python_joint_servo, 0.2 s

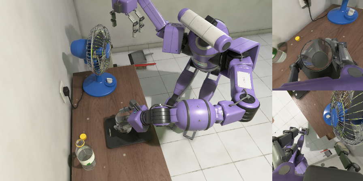R joints 60 138 11 93 139 -115 27, 419 -342 1161, 0 0 -100, 0 -100 0, 128. L joints 130 48 -80 74 -53 50 -41, 731 -160 889, 6 -74 -67, -100 -8 0, 74. Torso joints 212. Camera 1118 170 1662, -56 -36 -74, -54 84 0
right.servo_j([1.052, 2.400, 0.200, 1.623, 2.424, -2.005, 0.471])
right.gripper.move(0.128)
left.servo_j([2.275, 0.842, -1.404, 1.292, -0.932, 0.876, -0.724])
left.gripper.move(0.074)
torso.move(0.212)

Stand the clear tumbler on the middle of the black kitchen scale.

left.servo_j([2.265, 0.840, -1.406, 1.297, -0.937, 0.867, -0.726])
left.gripper.move(0.052)
